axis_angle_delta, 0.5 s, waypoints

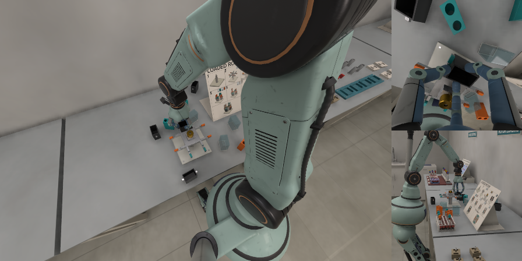R 377 98 120, 0 -2 -100, 0 -100 2, 33, tips 0 -22 144, 23 13 146, -23 12 146. Base. Camera 32 182 665, 45 -21 -87, -42 -91 0

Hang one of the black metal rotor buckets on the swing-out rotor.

position: 0.0 0.0 -0.8; rotation: 0.96 -0.28 0.02 0.4; gripper: 1.8; thumb: 0.0 0.8 -0.4; index: -2.1 -0.6 -1.0; middle: 2.1 -0.5 -0.9
base: 0.0 0.0 0.0
